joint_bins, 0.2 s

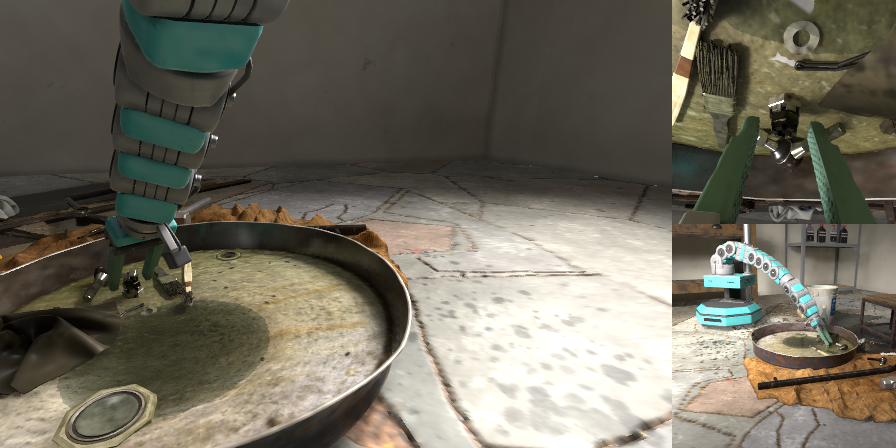R joints -81 35 9 4 27 8 -31, 364 814 53, 15 58 -80, -97 26 0, 40. Torso joints 106. Camera 21 289 307, 87 41 -29, 43 -90 1

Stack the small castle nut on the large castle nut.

131 124 127 133 129 125 122 129 128
